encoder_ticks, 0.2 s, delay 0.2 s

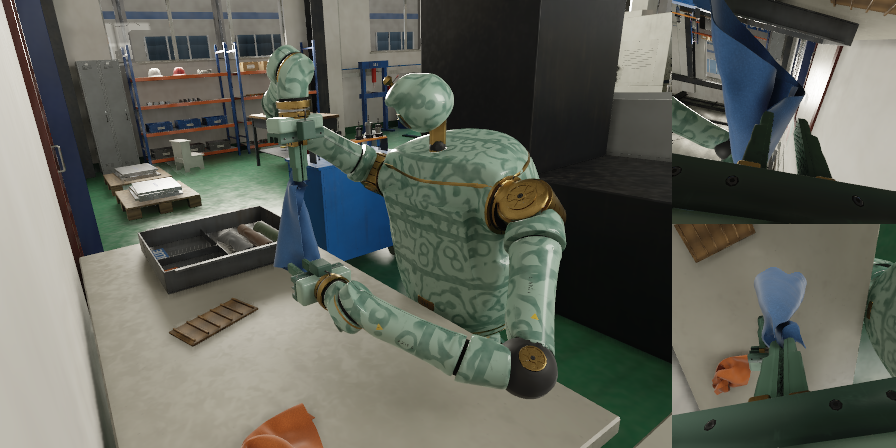R joints 138 20 -81 86 -114 144 99, 447 -70 372, 1 0 -100, -98 -18 -1, 2. L joints 61 34 -55 108 135 -40 -52, 484 -38 182, 0 -100 2, 100 0 0, 24. Torso joints 212. Base. Camera 849 753 570, -48 -82 -32, -85 52 -7
3621,2270,1130,3029,749,3682,3170,2,2737,2436,1423,3282,3588,1594,1455,24,212,0,0,2048

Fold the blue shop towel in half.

3621,2270,1130,3029,749,3682,3170,0,2737,2435,1423,3282,3588,1594,1455,24,212,0,0,2048
